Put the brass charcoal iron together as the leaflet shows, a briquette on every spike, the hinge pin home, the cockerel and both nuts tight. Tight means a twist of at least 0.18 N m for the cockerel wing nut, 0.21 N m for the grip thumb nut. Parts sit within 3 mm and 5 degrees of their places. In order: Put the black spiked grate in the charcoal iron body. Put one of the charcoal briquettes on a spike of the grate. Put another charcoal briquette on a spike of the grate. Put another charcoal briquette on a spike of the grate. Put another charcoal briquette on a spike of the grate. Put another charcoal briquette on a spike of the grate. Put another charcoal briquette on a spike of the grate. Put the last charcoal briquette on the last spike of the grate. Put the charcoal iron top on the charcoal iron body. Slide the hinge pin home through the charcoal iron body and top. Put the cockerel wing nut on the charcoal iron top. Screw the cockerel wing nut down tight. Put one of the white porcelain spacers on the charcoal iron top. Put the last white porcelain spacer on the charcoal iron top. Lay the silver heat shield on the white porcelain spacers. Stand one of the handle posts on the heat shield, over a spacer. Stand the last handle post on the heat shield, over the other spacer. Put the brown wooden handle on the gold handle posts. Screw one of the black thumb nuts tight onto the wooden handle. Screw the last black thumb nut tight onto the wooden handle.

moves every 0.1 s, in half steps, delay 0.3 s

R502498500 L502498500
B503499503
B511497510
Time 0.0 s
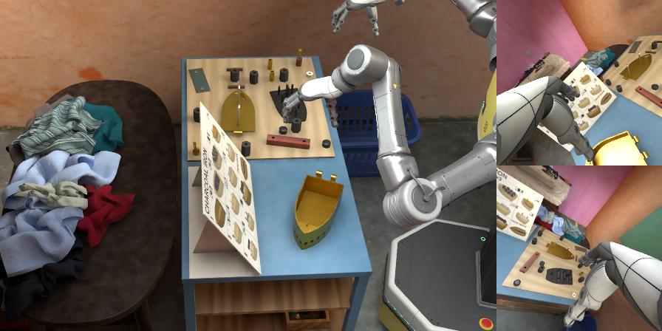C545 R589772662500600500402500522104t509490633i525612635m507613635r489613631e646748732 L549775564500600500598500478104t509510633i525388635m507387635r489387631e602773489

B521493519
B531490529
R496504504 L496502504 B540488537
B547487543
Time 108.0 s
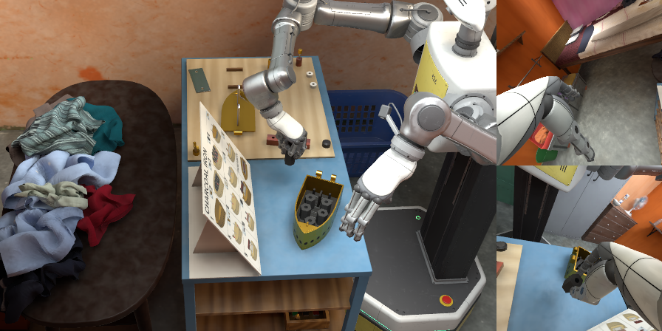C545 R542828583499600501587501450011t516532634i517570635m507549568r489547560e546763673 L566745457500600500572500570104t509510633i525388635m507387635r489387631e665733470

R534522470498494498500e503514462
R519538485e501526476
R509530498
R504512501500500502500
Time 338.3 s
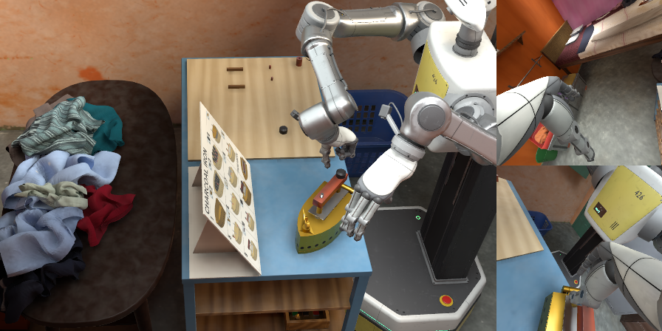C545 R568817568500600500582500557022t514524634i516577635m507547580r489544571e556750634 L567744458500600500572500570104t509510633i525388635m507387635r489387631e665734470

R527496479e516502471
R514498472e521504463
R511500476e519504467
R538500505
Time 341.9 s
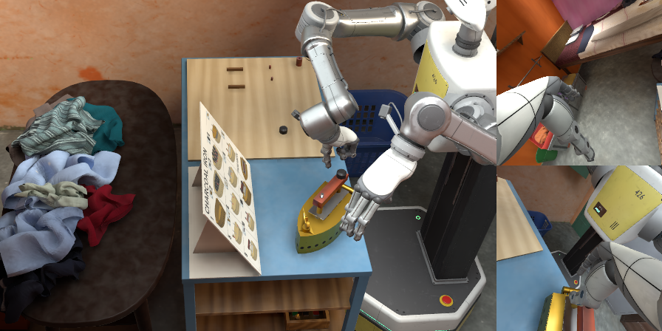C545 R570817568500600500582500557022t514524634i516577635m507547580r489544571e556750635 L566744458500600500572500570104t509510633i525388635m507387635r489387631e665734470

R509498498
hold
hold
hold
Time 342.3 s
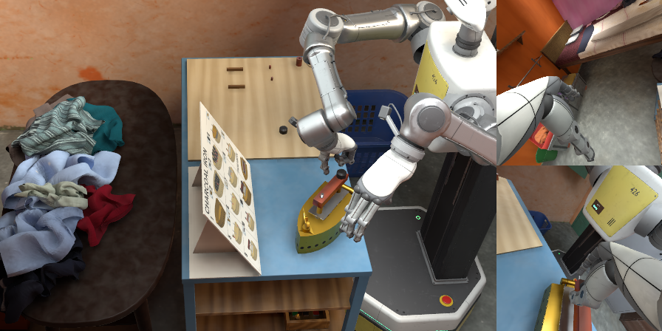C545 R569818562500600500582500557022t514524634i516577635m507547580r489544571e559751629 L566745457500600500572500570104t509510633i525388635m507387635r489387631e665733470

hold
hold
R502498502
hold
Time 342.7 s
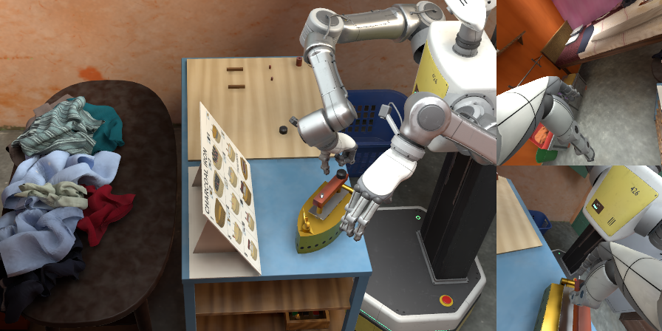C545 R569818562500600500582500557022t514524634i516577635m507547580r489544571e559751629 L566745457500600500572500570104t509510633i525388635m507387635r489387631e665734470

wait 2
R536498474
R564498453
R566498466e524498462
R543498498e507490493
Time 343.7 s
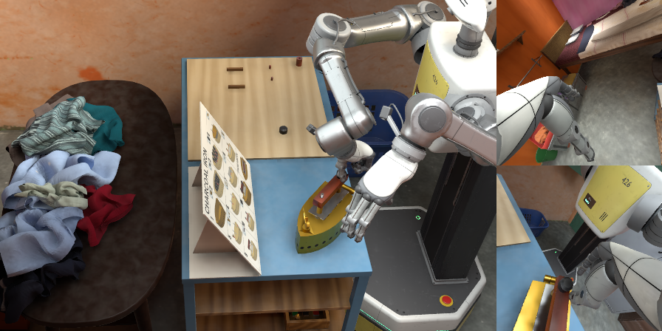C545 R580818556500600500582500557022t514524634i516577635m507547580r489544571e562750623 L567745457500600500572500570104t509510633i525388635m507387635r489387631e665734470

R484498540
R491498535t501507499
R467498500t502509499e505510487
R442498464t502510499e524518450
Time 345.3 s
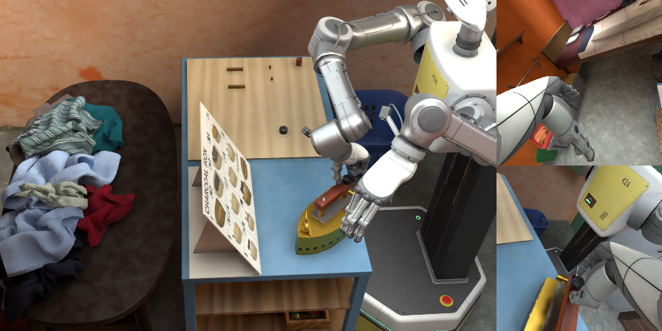C545 R578818554499600500582500557021t514524634i516575635m507547580r489544571e563751621 L566745457500600500572500570104t509510633i525388635m507387635r489387631e665734470

R489498535t500502500i500502500
R492498529
R466498495t500499500e507508485
R440498464e524518448
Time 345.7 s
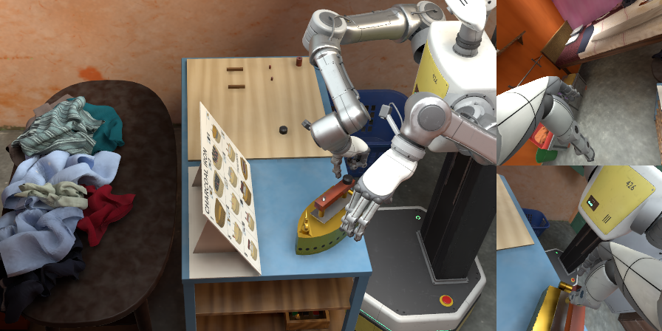C545 R576817560500600500582500557021t514524634i516577635m507547580r489544571e560751627 L566745457500600500572500570104t509510633i525388635m507387635r489387631e665733470

R465500462
R505500476
R526498483
R527496479
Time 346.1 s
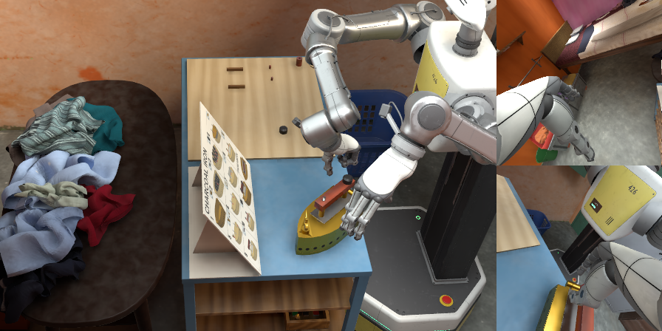C545 R569817560500600500582500557022t514524634i516578635m507547580r489544571e560752626 L567744458500600500572500570104t509510633i525388635m507387635r489387631e665734470

R516498472
R511500476
R538500505e499492506
R567500533i498497500e482480531
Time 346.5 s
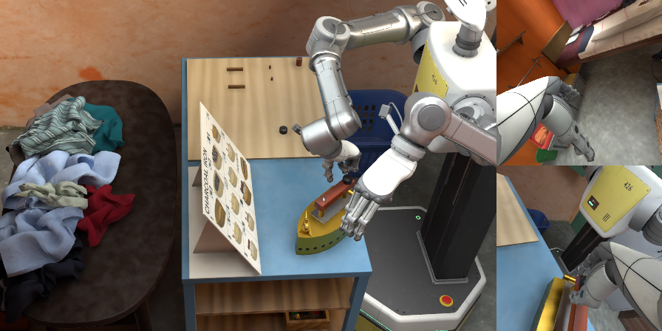C545 R571817554500600500582500557022t514524634i516578635m507547580r489544571e563753620 L567744458500600500572500570104t509510633i525388635m507387635r489387631e665734470

R548498536i498500500e481486533
R503496527e488498520
R480498527e489502516
R479498533t501507499
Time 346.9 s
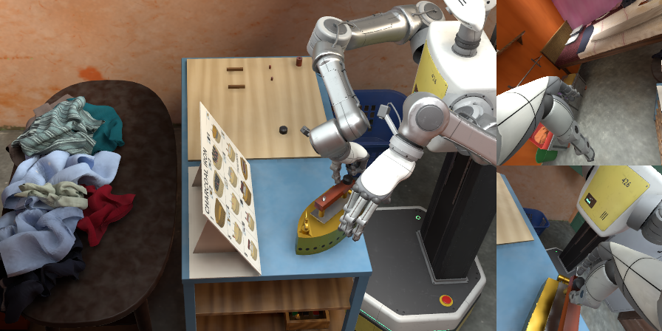C545 R578818555500600500582500557022t514524634i517578635m507547580r489544571e563751621 L566745457500600500572500570104t509510633i525388635m507387635r489387631e665734470

R489498535t501503499
R492498529t500501500
R466498495t500499500
R440498462e524520450
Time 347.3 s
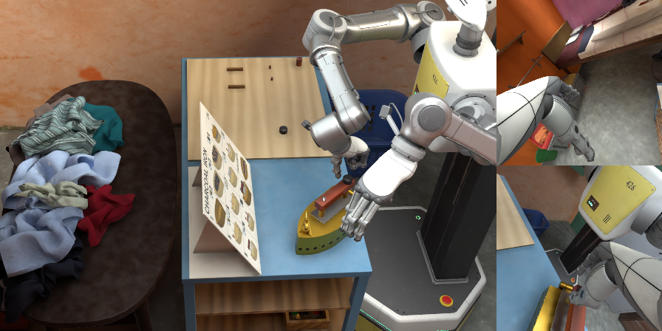C545 R576817560500600500582500557022t514524634i516577635m507547580r489544571e560750627 L566745457500600500572500570104t509510633i525388635m507387635r489387631e665733470

R463500462
R504500478
R526496483
R526496481
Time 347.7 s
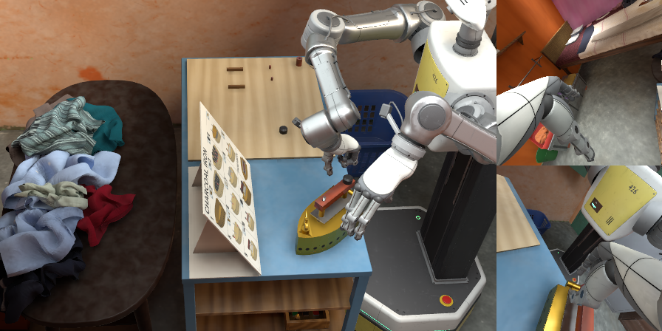C545 R569817560500600500582500557021t514524634i516577635m507547580r489544571e560752625 L567744458500600500572500570104t509510633i525388635m507387635r489387631e665733470

R517498485
hold
hold
hold
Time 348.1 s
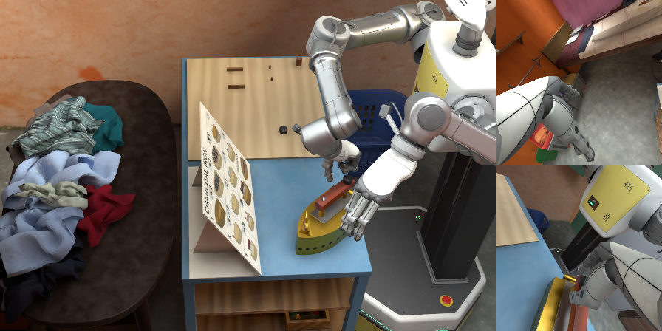C545 R571817555500600500582500557022t514524634i516577635m507547580r489544571e563753621 L567744458500600500572500570104t509510633i525388635m507387635r489387631e665734470

hold
hold
R500498490
R505498483
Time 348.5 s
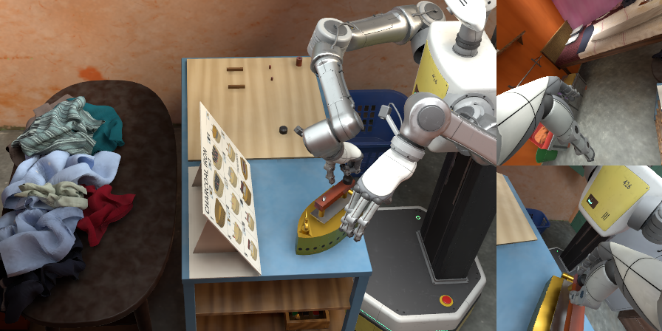C545 R572817554500600500582500557022t514524634i516578635m507547580r489544571e564753620 L566745457500600500572500570104t509510633i525388635m507387635r489387631e665734470

R538498505e502490502
R569498534e483478533
R548498536
R503496527
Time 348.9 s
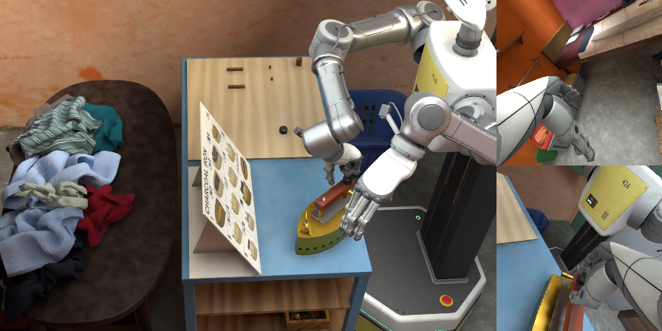C545 R571817552500600500582500557023t514524634i518581636m507547580r489544571e565754618 L566745458500600500572500570104t509510633i525388635m507387635r489387631e665734470

R483498525t501506500
R480498531t501506500
R489500535t500502500
R492498529
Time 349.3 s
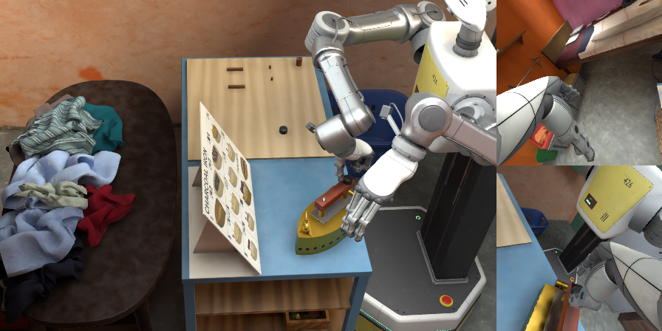C545 R579817557499600500582501557026t513519634i516577635m507547580r489544571e561750624 L567745457500600500572500570104t509510633i525388635m507387635r489387631e665734470

R466498495t500499500e507506485
R440498462e524518448
R463500462
R504500478
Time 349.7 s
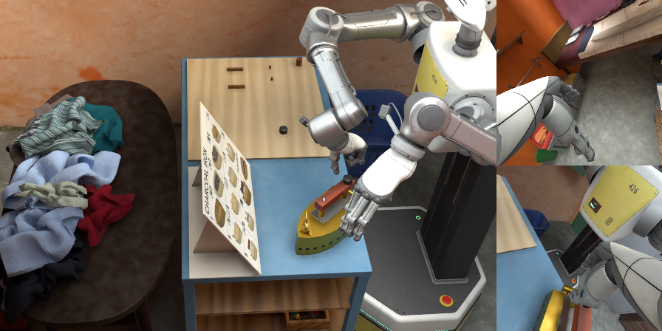C545 R575818563500600500582500557021t514525634i516577635m507547580r489544571e558751630 L566745458500600500572500570104t509510633i525388635m507387635r489387631e665734470

R526498483
R527496479
R516498472
R507500473
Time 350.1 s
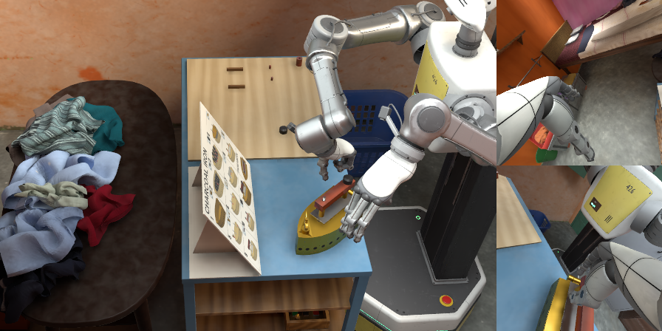C545 R568818557501600500582499557022t514524634i516577635m507547580r489544571e562753623 L566745457500600500572500570104t509510633i525388635m507387635r489387631e665734470

R517498495e508496491
R533498519e491486517
R523498529i498499500
R502498531i498501500
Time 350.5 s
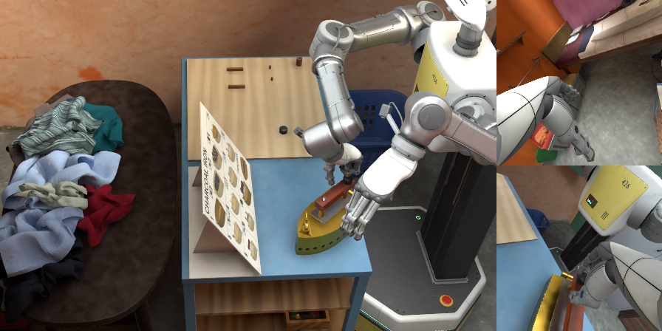C545 R571817552500600501582500557023t514524634i518580636m507547580r489544571e565754617 L566745458500600500572500570104t509510633i525388635m507387635r489387631e665734470

R493498523i499501500
hold
hold
hold
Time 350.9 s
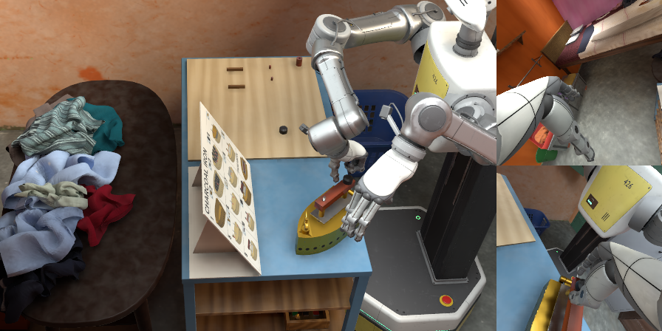C545 R574817556499600500582501557022t514524634i516577635m507547580r489544571e562752622 L567745457500600500572500570104t509510633i525388635m507387635r489387631e665734470

R504498499
R507498497
R510498492
R513498486
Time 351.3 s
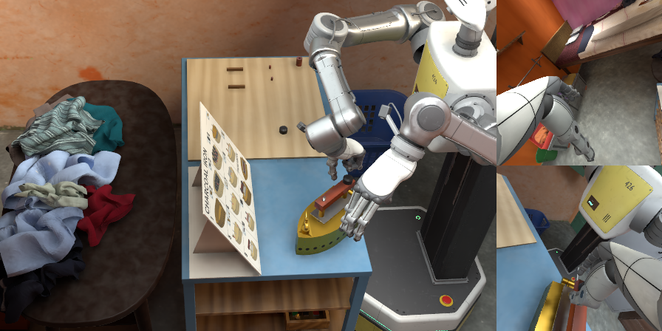C545 R574817557500600500582500557022t514524634i516578635m507547580r489544571e561752624 L566745457500600500572500570104t509510633i525388635m507387635r489387631e665734470

R515498485
R515498485
R512498490
R509498494
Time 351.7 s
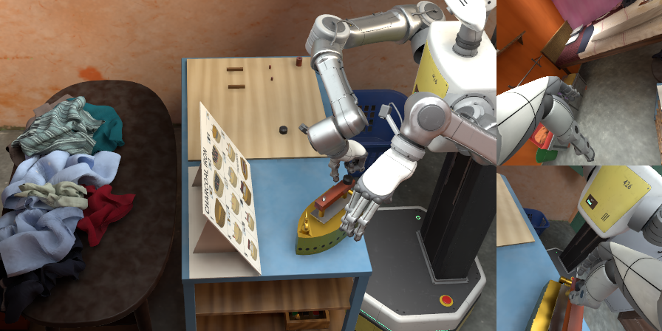C545 R575817555500600500582500557022t514524634i516578635m507547580r489544571e563752621 L566745457500600500572500570104t509510633i525388635m507387635r489387631e665734470

hold
hold
hold
hold
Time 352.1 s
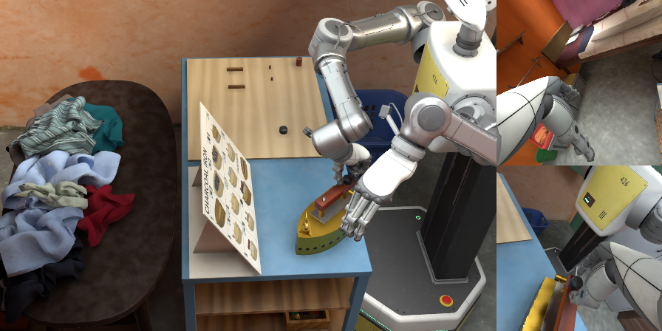C545 R577817552500600500582500557022t514524634i516578635m507547580r489544571e564753619 L566745457500600500572500570104t509510633i525388635m507387635r489387631e665734470

Rt500502500i500499500
Rt501505500i500495500
R503498505
Rt501504500i500495500
Rt500504500i500495500
Ri500495500
Rt500501500i500499500
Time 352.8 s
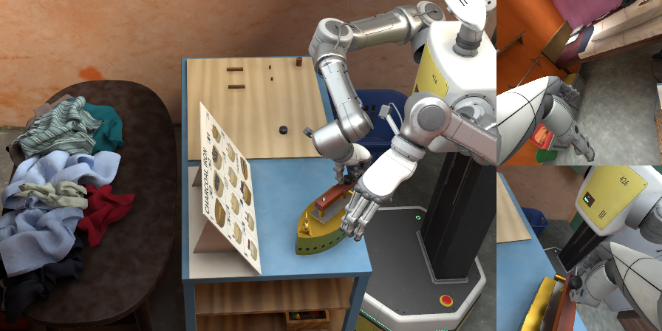C545 R577817552500600500582500557016t515528634i516574635m507547580r489544571e564753619 L566745457500600500572500570104t509510633i525388635m507387635r489387631e665734470

Rt501513496i502486496m500500499r500500499
Rt503528490i505472489m500500497r500500497
Rt504538483i507462482m500500496
Rt504537484r500500497
R502498502t504537483i506462481m500500497r500500497
